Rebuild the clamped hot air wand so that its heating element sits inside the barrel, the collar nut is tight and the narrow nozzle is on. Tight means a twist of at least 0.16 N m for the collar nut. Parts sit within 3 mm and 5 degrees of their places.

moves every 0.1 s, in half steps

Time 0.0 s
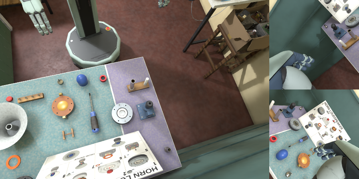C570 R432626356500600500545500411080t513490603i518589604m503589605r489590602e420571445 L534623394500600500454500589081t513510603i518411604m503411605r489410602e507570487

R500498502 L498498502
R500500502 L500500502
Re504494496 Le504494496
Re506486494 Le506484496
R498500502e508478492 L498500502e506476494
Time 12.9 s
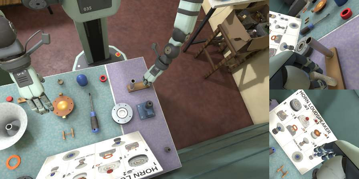C570 R445626286500600500538500408080t513490603i518589604m503589605r489590602e445555372 L535687328500600500568500573010t512473605i520450606m505451605r491466555e562582385

Lt502482494i498508497m500507497
Lt502484494
Lt502485495r500500498
Lr500500498
Lr500500498
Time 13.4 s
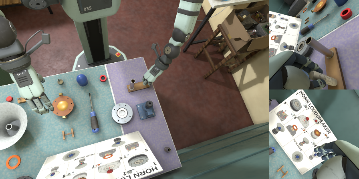C570 R445626286500600500538500408080t513490603i518589604m503589605r489590602e445555372 L535687328500600500568500573008t513471605i520450606m506451605r491466552e562582385

L498498502
L498496502r500500498
L498492502
L500486502
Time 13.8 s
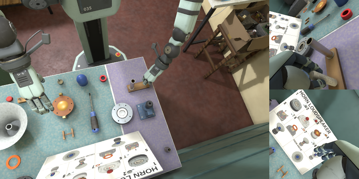C570 R445626286500600500538500408080t513490603i518589604m503589605r489590602e445555372 L535686328500600500568500573008t513471605i520450606m506451605r491466550e562582385

L500482502r500499498
L498478504
L496472504
L498466504
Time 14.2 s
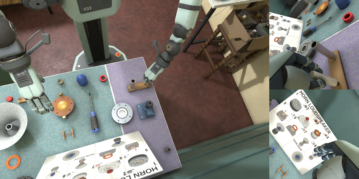C570 R445626286500600500538500408080t513490603i518589604m503589605r489590602e445555372 L535681328500600500568500573008t513471605i520450606m506451605r491465548e561579388

L498462502r500499499
L500458498
L500454492
L499450488
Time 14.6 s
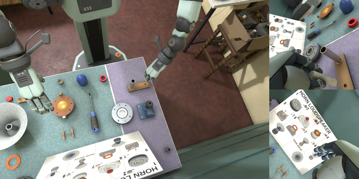C570 R445626287500600500538500408080t513490603i518589604m503589605r489590602e445555372 L535672327500600500568500574008t513471605i520450606m506451605r491464547e559574392

L497450486
L497450484
L497450482
L499450480e497492510
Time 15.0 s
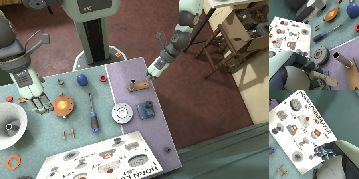C570 R445626286500600500538500408080t513490603i518589604m503589605r489590602e445555371 L535662324500600500568500573008t513471605i520450606m506451605r491464547e557570395

L499452480
L499456476
L498464472
L496476466
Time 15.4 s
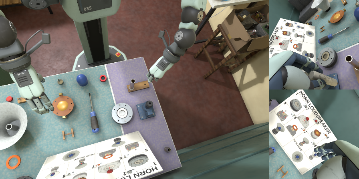C570 R445626287500600500538500408080t513490603i518589604m503589605r489590602e445555371 L535654318500600500568500573008t513471605i520450606m506451605r491464547e556568395

L494486460
L495492454
L495496452498500500500
L497498452
